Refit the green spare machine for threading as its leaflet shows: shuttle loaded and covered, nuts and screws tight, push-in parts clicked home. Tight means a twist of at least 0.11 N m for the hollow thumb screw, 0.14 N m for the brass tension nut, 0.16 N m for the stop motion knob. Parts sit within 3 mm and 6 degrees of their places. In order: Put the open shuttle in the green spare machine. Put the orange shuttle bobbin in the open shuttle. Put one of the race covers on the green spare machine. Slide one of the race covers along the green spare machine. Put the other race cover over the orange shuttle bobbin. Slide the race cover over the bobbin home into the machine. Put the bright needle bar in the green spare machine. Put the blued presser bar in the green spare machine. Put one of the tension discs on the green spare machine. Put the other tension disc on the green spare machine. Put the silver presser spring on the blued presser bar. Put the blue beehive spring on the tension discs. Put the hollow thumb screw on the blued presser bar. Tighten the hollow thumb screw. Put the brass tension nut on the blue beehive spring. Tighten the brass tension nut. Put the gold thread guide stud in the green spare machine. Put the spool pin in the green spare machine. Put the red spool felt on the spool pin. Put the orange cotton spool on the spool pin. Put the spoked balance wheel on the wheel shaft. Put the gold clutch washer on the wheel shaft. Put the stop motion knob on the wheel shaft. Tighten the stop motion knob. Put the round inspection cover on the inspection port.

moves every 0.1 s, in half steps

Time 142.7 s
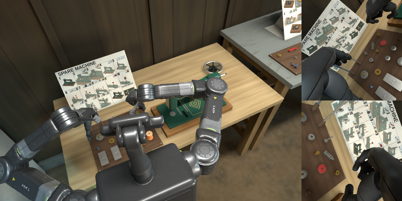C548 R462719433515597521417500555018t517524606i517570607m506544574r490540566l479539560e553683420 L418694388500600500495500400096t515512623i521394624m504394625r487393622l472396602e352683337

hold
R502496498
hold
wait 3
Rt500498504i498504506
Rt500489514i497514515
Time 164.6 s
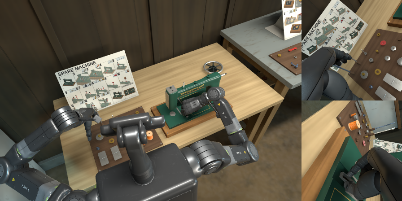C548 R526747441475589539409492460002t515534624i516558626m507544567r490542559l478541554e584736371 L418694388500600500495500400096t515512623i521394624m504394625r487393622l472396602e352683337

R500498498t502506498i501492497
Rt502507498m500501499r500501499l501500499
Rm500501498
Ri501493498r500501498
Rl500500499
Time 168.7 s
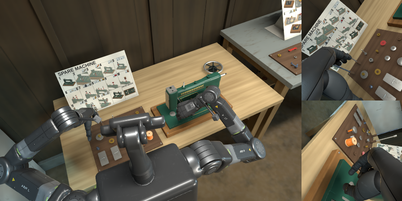C548 R519734423487593534407500464010t515529624i515564625m506544574r491540566l479539560e589730372 L418694388500600500495500400096t515512623i521394624m504394625r487393622l472396602e352683337

R424494462482506495500e479490549
R426494462482506495500e473490552
R430496462480508495500t500501500e465500550
R430498464482508495500t500503500i500499500e453508551
R422502468482510497500t500501500i500501500e441518551
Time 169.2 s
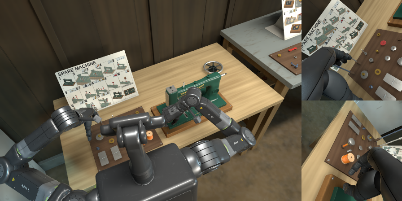C548 R501734413494598519405500470009t515530624i515564625m506544574r491540566l479539560e581729385 L418694388500600500495500400096t515512623i521394624m504394625r487393622l472396602e352683337

R418504472482512497500t500502500i500499500e431522550
R418506472480514497500t500506499i500494499m500500498r500500499l500500499
R418506472482514497500t499500500i500501500m500499500r499500500l500501500
R422506470482512497500t500498500i500500501m500500501l500500501
R437508475488508497500m500500501r500500501l500500501
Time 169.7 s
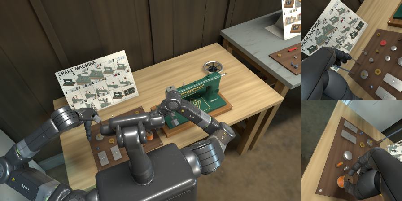C548 R482736406499600504402499480004t515534624i516562625m506543574r490540565l479539559e562734397 L418694388500600500495500400096t515512623i521394624m504394625r487393622l472396602e352683337

R457514482
R469520486
R473524485
R471524486500500502500
R471522486
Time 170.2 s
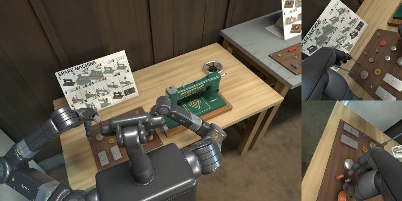C548 R471741402500600500402500482008t515531624i516563626m506543574r490540566l479539560e554738397 L418694388500600500495500400096t515512623i521394624m504394625r487393622l472396602e352683337

R479514489
R492504494
hold
hold
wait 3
R502498500
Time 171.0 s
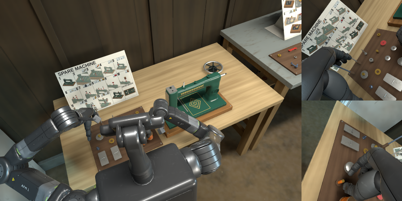C548 R467744400499600500402499483008t515531624i516563626m506543574r490540566l479539560e552740396 L417694388500600500495500400096t515512623i521394624m504394625r487393622l472396602e352683337

R504498500
hold
hold
hold
R500500498
R500504498
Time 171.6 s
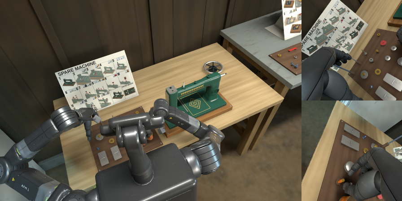C548 R468744401499600500402499483008t515531624i516563626m506543574r490540566l479539560e553740396 L417694388500600500495500400096t515512623i521394624m504394625r487393622l472396602e352683337

R498510498
R498512498
R498510498
R498510498
R498510498
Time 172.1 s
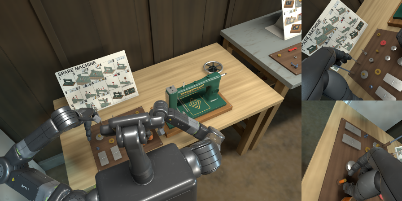C548 R467747401499600500402499483008t515531624i516563626m506543574r490540566l479539560e553741395 L417694388500600500495500400096t515512623i521394624m504394625r487393622l472396602e352683337

R498510498
R500508498
R500508498
R502508498
R502508498
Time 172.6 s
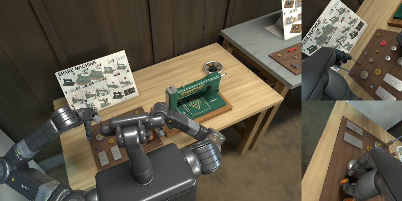C548 R467750401499600500402499482008t515531624i516563626m506543574r490540566l479539560e554742393 L417694388500600500495500400096t515512623i521394624m504394625r487393622l472396602e352683337

R502508498
R502506498
R502506500
R502506500
R500504498
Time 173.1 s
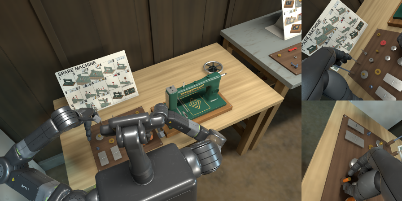C548 R467752401499600500402499483008t515531624i516563626m506543574r490540566l479539560e555742392 L417694388500600500495500400096t515512623i521394624m504394625r487393622l472396602e352683337

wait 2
Ri500498499
Rt500505500i501493499
Ri500494500
hold
Rt500504500i500496500
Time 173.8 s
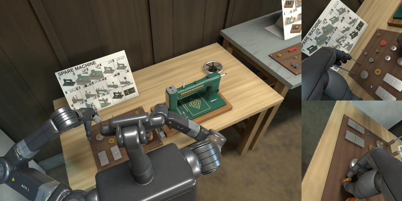C548 R467752400499600500402499483000t515535624i516557626m506543574r490540566l479539560e555743392 L417694388500600500495500400096t515512623i521394624m504394625r487393622l472396602e352683337

Rt500504500i501494500
Rt500501500i501496500
Rt500504499i501495498r500500499l500500499
Rt501508497i502491496m500500497r500500497l500500497
Rt501513495i501491495l501500497
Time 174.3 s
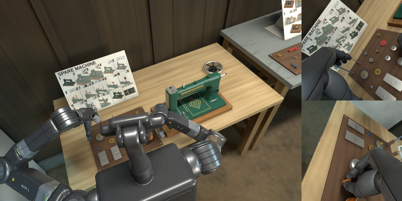C548 R467752400499600500402499483000t515534625i517553626m506544574r490540565l479539559e554743392 L417694388500600500495500400096t515512623i521394624m504394625r487393622l472396602e352683337

Rm500500497r500500497
Rm500500497r500500497l501501497
Rt502510497i502490496m500500497
Ri502489496m500500497r500500497
R502494500m500500497r500500497l500500498
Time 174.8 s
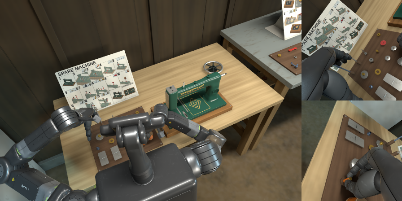C548 R467752400499600500402499483000t515537624i516555625m506544569r490540561l479540555e555743392 L417694388500600500495500400096t515512623i521394624m504394625r487393622l472396602e352683337

R502488500
R500480500m500500497r500501497l500500498
R500478498
R500472498m500500497l500501498
R500466496
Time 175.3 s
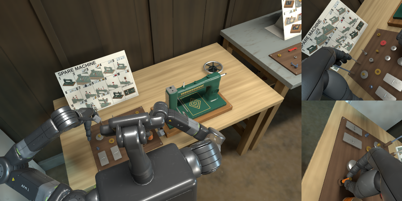C548 R467748401499600500402499483000t515537624i516555625m506544565r491541557l479540552e553741394 L417694388500600500495500400096t515512623i521394624m504394625r487393622l472396602e352683337

R500458498m500501498r499501499
R502458498
R518462505506498502500
R543468514514494503500r500502499l500501500
R563474521520492505500
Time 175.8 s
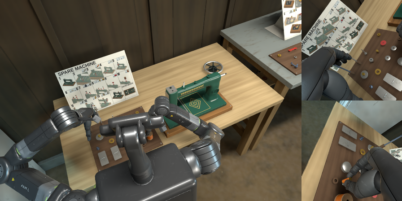C548 R470738402498600505402499481000t515537624i516555625m506545563r490542556l478541551e554737398 L417694388500600500495500400096t515512623i521394624m504394625r487393622l472396602e352683337

R571476522522490505500
R571476520522490505500
R569476520520490505500
R571484522524492505500
R569494524528492506500e581484437
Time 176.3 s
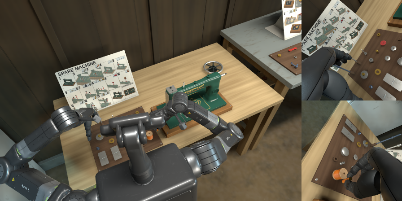C548 R486733408493597522404499473000t515537624i516555625m506545563r490543556l478542551e574730391 L418694388500600500495500400096t515512623i521394624m504394625r487393622l472396602e352683336

R570502526531492508500e580490421
R566502526531492510500e571494416
R564502527533492510500e557502411
R566504528533494510500e537518404
R568506528533494510500
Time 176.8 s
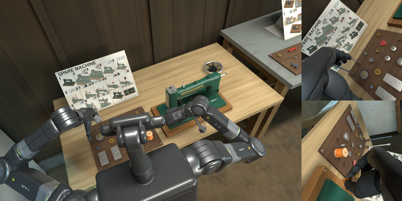C548 R503733416482586547406499466000t515537624i516555625m506545563r490543556l478542551e590730369 L418694388500600500495500400096t515512623i521394624m504394625r487393622l472396602e352683336

R568506528533494510500
R562508529531494510500
R552512529527494509500
R544516530524496507500
R540516530522496507500
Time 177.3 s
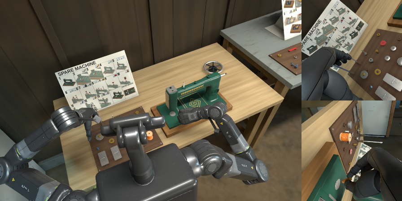C548 R520735426470567568408499460000t515537624i516555625m506545563r490543556l478542551e588740349 L418694388500600500495500400096t515512623i521394624m504394625r487393622l472396602e352683336

R540518530523496509500
R540516532523496509500t503509497
R530516528518496507500
R515514523512498505500
R503514518508500504500
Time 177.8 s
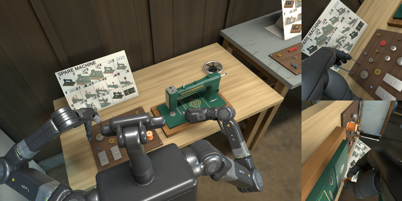C548 R528739434463553577410500457000t516537624i516555625m506545563r490543556l478542551e583745343 L418694388500600500495500400096t515512623i521394624m504394625r487393622l472396602e352683336

R501514514506502502500
R501510510504502502500
R500502504502500500500
hold
hold
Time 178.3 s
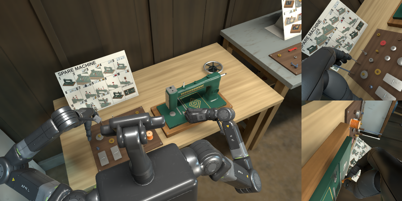C548 R528742436463550578409500458000t517537624i516555625m506545563r490543556l478542551e582746343 L418694388500600500495500400096t515512623i521394624m504394625r487393622l472396602e352683336

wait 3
R498498500
hold
R498498500
hold
hold
R498504502504500502500
R496510502506500504500
R496514502506500504500
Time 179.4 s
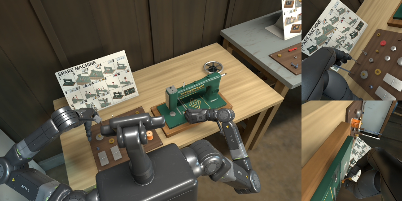C548 R528742436463548579409500458000t517537624i516555625m506545563r490543556l478542551e580747342 L418694388500600500495500400096t515512623i521394624m504394625r487393622l472396602e352683336

R496512502506498504500t500509497
R496512504506498504500
R496510504506500502500
R498506502
R500502500
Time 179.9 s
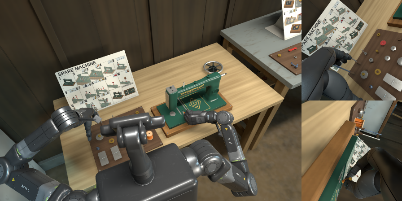C548 R527745437461543582410500457000t516537624i516555625m506545563r490543556l478542551e578749341 L418694388500600500495500400096t515512623i521394624m504394625r487393622l472396602e352683336

hold
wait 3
R500500496
R500502496
R500504496
R500504498
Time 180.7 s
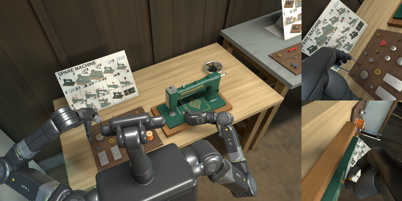C548 R527746437461543582410500457000t516537624i516555625m506545563r490543556l478542551e578749340 L418694388500600500495500400096t515512623i521394624m504394625r487393622l472396602e352683336

R500504500
R500504500
R498504500
R498504500
R498504500
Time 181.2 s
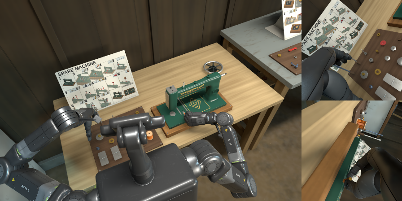C548 R527748437461543581410500457000t516537624i516555625m506545563r490543556l478542551e577750340 L418694388500600500495500400096t515512623i521394624m504394625r487393622l472396602e352683336

hold
R498502498
R500502500
R500502500
R500498500
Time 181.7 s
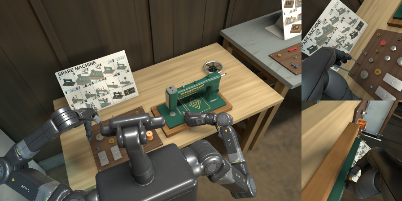C548 R527748437461543582410500457000t515537624i516555625m506545563r490543556l478542551e577750339 L418694388500600500495500400096t515512623i521394624m504394625r487393622l472396602e352683336

hold
hold
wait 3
Rt501506498i501493497
R500498500t500501500i500498500
R500496500t500499500i500501500
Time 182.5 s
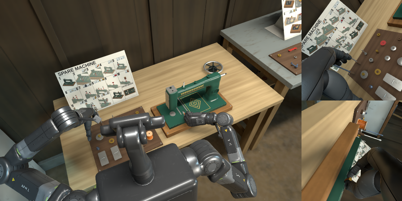C548 R527748437461543581410500457000t515537624i516555625m506545563r490543556l478542551e577750339 L418694388500600500495500400096t515512623i521394624m504394625r487393622l472396602e352683336

Rt500499500i500501500
R498494498t500498500i500502500
R500492498t500498500i499503500
R500486496t500495500i499506500m500500502r500499502l500499501
R502478494498500500500t500496500m500497504r500496504l501498505
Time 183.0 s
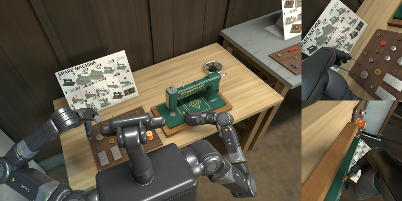C548 R527747437461543581410500457003t515534624i516558626m506545563r490543556l478542551e578749340 L418694388500600500495500400096t515512623i521394624m504394625r487393622l472396602e352683336

R504474494488500495500m500500505r500499505l500499503
R504472492475500489500m500500504r500499503l501499505
R504470492469500486500m500498504r500501504l500499504
R506472492467502486500m500500506r500500504
R506470494467502486500l500499502
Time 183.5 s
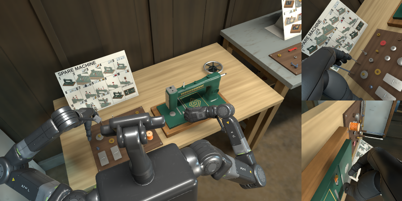C548 R529741434466562571409499458007t515530624i515563626m507542571r490541563l478539558e587741348 L418694388500600500495500400096t515512623i521394624m504394625r487393622l472396602e352683336

R506470494467500486500r500500502
R504472494467500486500r500500502l501500501
R504476494469500486500m500500501r500499501
R502482494481500491500r500499501
hold
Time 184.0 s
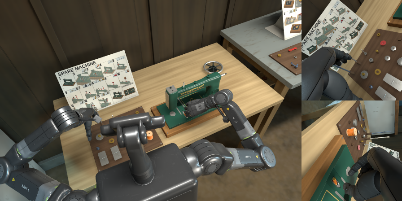C548 R530735432475582552409499458008t515530624i515563626m507544574r490540566l479539559e596727360 L418694388500600500495500400096t515512623i521394624m504394625r487393622l472396602e352683336

hold
R498498500500500500500
hold
hold
R500498498
hold
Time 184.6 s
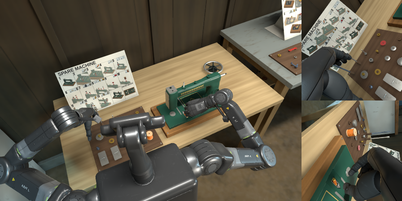C548 R530735432475582552409499458008t515530624i515563626m507544574r490540566l479539559e596727361 L418694388500600500495500400096t515512623i521394624m504394625r487393622l472396602e352683336

R500500498t500502501i500496500
R498508500t500504500i501494500
R498518500t500504500i501494500
R496524500t500505500i501494500
R496526498t500504500i501494500
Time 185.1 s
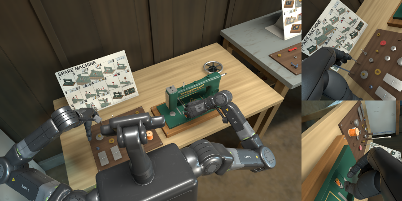C548 R530739432475582552409499458001t515534624i516557626m507544574r490540566l479539559e595729359 L418694388500600500495500400096t515512623i521394624m504394625r487393622l472396602e352683336

R496526500t500504500i501494499
R498522500t500505500
R498518500t500505500
R498516498t500505500i500499500
R498516500t500504498i500497499
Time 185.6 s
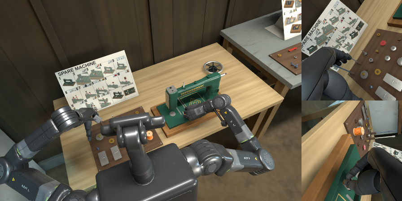C548 R530745432475582552409499458000t515540625i517552626m507544574r490540566l479539559e594731357 L418694388500600500495500400096t515512623i521394624m504394625r487393622l472396602e352683336

R498514500t501507497i501492497m500500497r500500497l500500498
Rt500507497i501491497l500500497
R498502498m500500497r500500497
Rm500500497r500500497l500500497
Rm500500497r500500497
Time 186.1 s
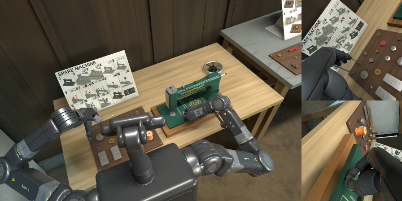C548 R530747433475582552409499458000t515540624i517551625m507544570r490540562l479539556e594732357 L418694388500600500495500400096t515512623i521394624m504394625r487393622l472396602e352683336

Rt501508498m500500497r500500497l501501498
Rm500500497r500501497l500501498
Rm500500497l500501498
R500498500m500500497
R498498502m500501498r499501499l500501499
R498498504
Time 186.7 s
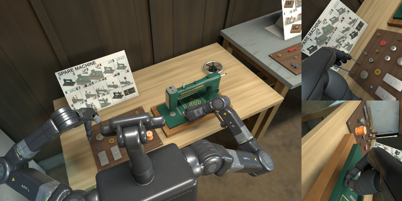C548 R529747433475582552409499458000t515541624i517551625m507544565r490541558l479541553e594731357 L418694388500600500495500400096t515512623i521394624m504394625r487393622l472396602e352683336

R496498504r500501499
Rr500501499
R496498502
R498498504
R498498504
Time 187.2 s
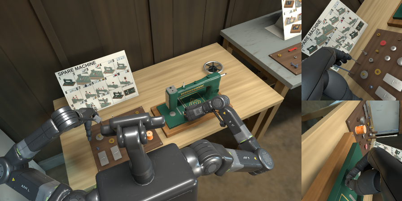C548 R529747434475582552409499458000t515541624i517551625m507545565r490542557l478541552e594731358 L418694388500600500495500400096t515512623i521394624m504394625r487393622l472396602e352683336

R498498502
R496498502
R496498502
R496498502
R496498502
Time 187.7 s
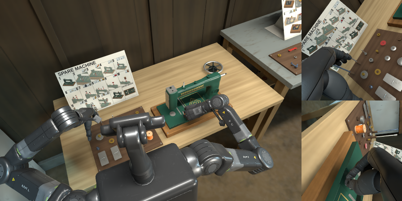C548 R528747435475582552409499458000t515541624i517551625m507545565r490542557l478541552e594731359 L418694388500600500495500400096t515512623i521394624m504394625r487393622l472396602e352683336

hold
R498498502t501505498i501495498r500500501
R498498504t501506498i501494498m500499501l500500501
Rt501507498i501493498
Ri501492498
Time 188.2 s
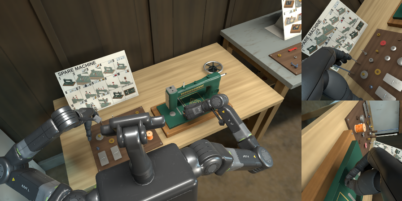C548 R528747436475582552409499458000t515540624i517551626m507544565r490542558l478541553e593731360 L418694388500600500495500400096t515512623i521394624m504394625r487393622l472396602e352683336

Rm500500499l501500499
Rt501508497m500501499r500500499
R500496498
R500494496
R500490496e498504500
R500488496
R500486494t501508498
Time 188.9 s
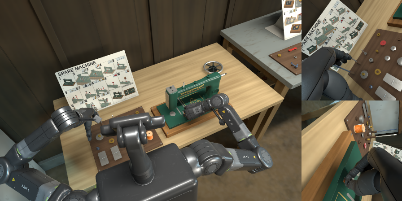C548 R528746435475582552409499458000t515540624i517551625m507545564r490542557l479541552e593731360 L418694388500600500495500400096t515512623i521394624m504394625r487393622l472396602e352683337

R503478488498500498500t501503499i501497499m500499502r500500502l500499501
R509466481494500496500t500495500i499507500m500500506l500498503
R513460477492500496500t500490500i498513500r500500505l500499505
R513460477492500496500t500490500i498515501m499500506r500499503l500499504
R513462477494500496500i499509500m499500502r500499503
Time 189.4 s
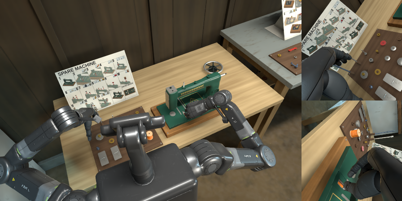C548 R531738431477585548409499458006t515532624i515561626m507544571r490542562l479540556e596727360 L418694388500600500495500400096t515512623i521394624m504394625r487393622l472396602e352683337

R513464479494500496500m500500502r500500502l500500502
R507476486m500500502r500500502
Rr500500502l500500502
hold
Rm500499501r500499501
Rr500499501
